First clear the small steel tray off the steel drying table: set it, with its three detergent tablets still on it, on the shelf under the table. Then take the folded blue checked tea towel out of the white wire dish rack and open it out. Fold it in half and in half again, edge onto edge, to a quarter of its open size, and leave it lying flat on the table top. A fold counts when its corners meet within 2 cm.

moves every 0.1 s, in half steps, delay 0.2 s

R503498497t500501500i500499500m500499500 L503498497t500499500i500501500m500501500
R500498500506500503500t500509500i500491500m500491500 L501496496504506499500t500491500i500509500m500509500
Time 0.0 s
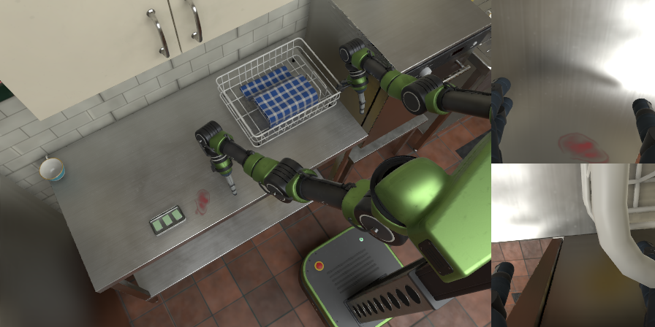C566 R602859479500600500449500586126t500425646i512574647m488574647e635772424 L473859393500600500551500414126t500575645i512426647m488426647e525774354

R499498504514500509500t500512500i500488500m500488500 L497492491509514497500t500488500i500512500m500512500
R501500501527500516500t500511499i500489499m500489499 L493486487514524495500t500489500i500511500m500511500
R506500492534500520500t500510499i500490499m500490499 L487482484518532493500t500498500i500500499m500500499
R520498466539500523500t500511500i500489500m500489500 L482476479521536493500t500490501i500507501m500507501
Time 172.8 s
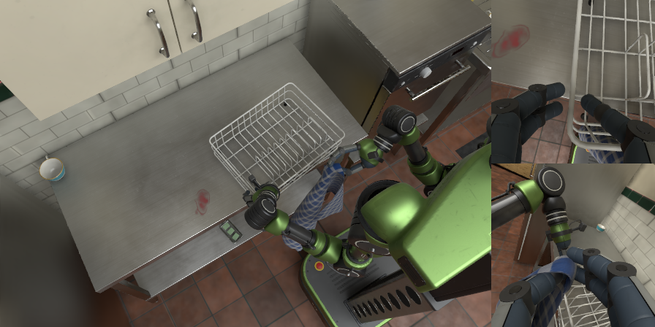C566 R562789374405524479469448580000t500494645i512502647m488502647e662829370 L501837369467585541578500563016t500516646i512484646m488483646e578829309

Lt500495500i500505500m500504500
Lt500495500i500505500m500504500
Lt500495500i500505500m500504500
Lt500496500i500501500m500504500
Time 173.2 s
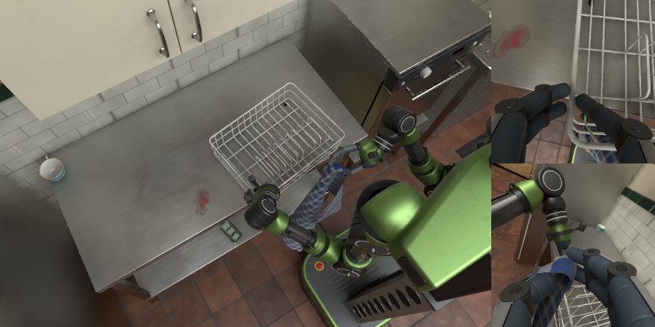C566 R562789374405524479469448580000t500494645i512502647m488502647e662829370 L501837369467585541578500563005t500510646i512489647m488487646e578829309

Lt500500499m500505500
Lt500494497i500506498m500504499
Lt500486493i500512495m500509496
Lt500479488i500517492m500515492
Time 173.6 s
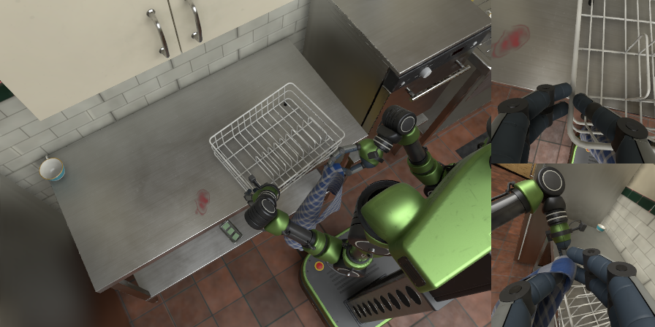C566 R562789374405524479469448580000t500494645i512502647m488502647e662829370 L501837369467585541578500563002t500509646i512490647m488490647e578829309

Lt500479488m500515492
Li500513494m500515492
Lt500480489
hold
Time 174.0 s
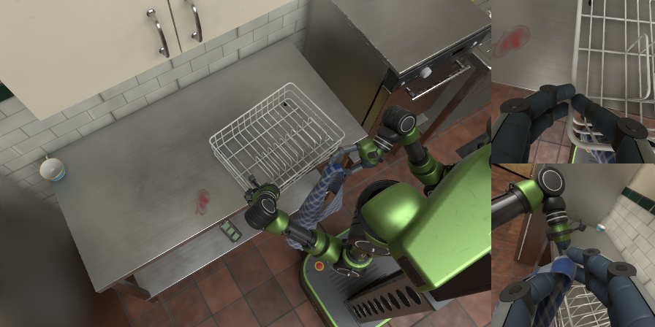C566 R562789374405524479469448580000t500494645i512502647m488502647e662829370 L501837369467585541578500563000t500507645i512494645m488491646e578829309

hold
hold
hold
hold
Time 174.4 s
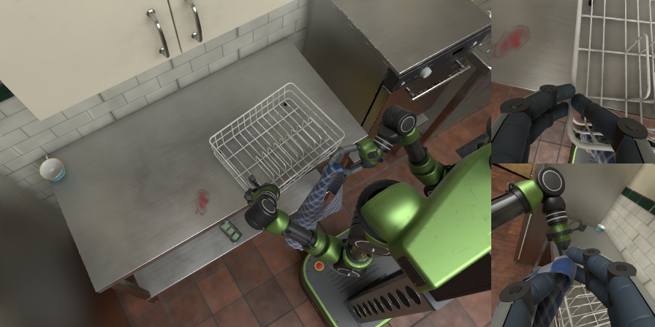C566 R562789374405524479469448580000t500494645i512502647m488502647e662829370 L501837369467585541578500563000t500507645i512494645m488491646e579829309

L501492504
L500486511
L498486524
L498488535500502500500
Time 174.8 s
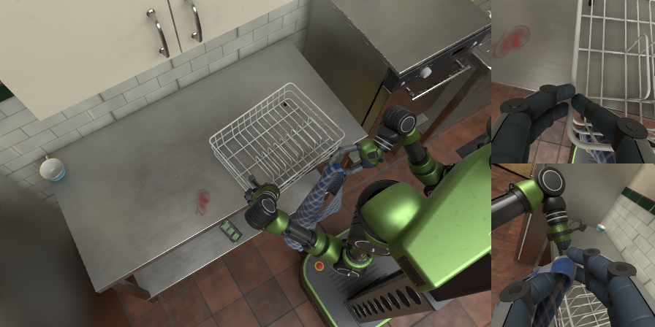C566 R562789374405524479469448580000t500494645i512502647m488502647e662829370 L501837369467585541578500563000t500506645i512494645m488490646e578829309

R504498499499498501500 L501492547500504500500m500517491
L501494555t500483491i500515494m500519491
L502496562501506501500t500485492i500517493m500521490
R504500501500500500500 L502496565t500488493i500516492m500518492
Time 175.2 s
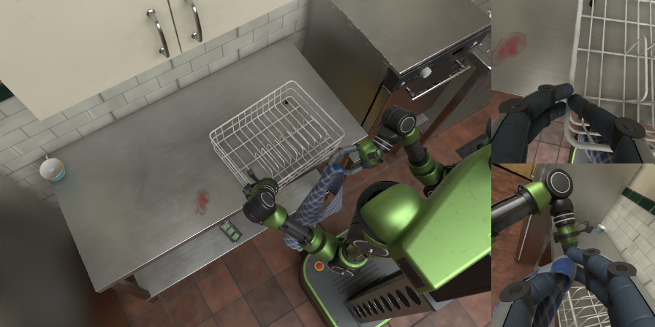C566 R562789373405524479469449580000t500494645i512502647m488502647e662829370 L500836374467585541578500562000t500502643i512491647m488487647e575829310

L501500566501506501500
L499504571
L498506575501506499500
L499508579
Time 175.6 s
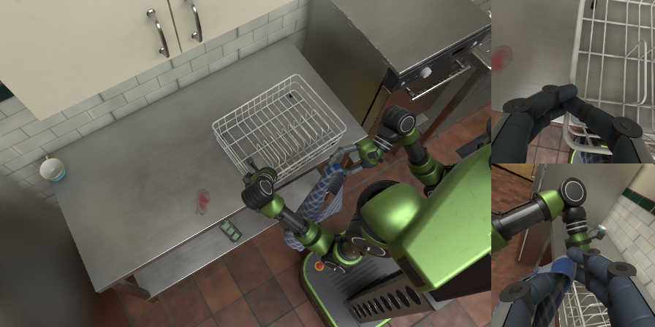C566 R562789373405524479469449580000t500494645i512502647m488502647e662829370 L499836385468585542580501560000t500498641i512496645m488487647e570829313

L499508582501506499500
L499506585t500491495
L500506586500506500500
L500504586501506499500
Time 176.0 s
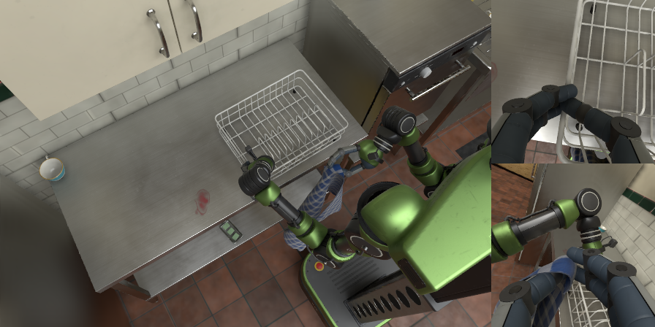C566 R562789373405524479469448580000t500494645i512502647m488502647e662828370 L498837396469585543582501558000t500495639i512496645m488483648e564828317

L502504582501506499500
L502504574
L502504551503504500500
hold
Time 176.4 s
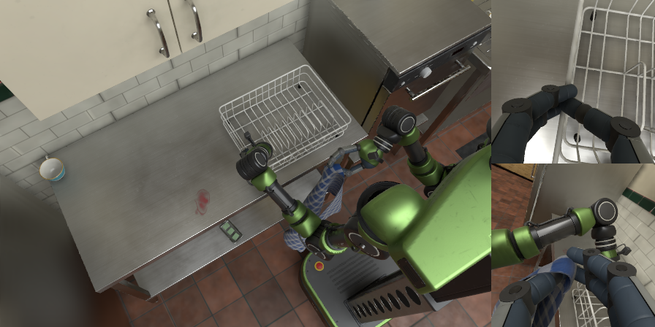C566 R562789373405524479469448580000t500494645i512502647m488502647e662829370 L497837409470585543583501556000t500495639i512496645m488483648e558827324

L505504514
hold
hold
hold
